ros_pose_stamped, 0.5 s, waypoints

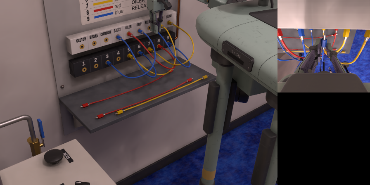R 775 51 1050, 3 1 -100, 27 -96 0, 15. Base. Camera -605 657 1637, 80 -30 -53, -35 -94 -1
pose: {position: {x: 0.7752, y: 0.0506, z: 1.0500}, orientation: {x: -0.990, y: -0.137, z: -0.013, w: 0.001}}
gripper: {position: 0.0145}
base: {forward: 0.0000, left: 0.0000, turn_left: 0.000}

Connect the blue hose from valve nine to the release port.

pose: {position: {x: 0.7825, y: 0.0533, z: 1.0468}, orientation: {x: -0.988, y: -0.151, z: -0.012, w: -0.001}}
gripper: {position: 0.0000}
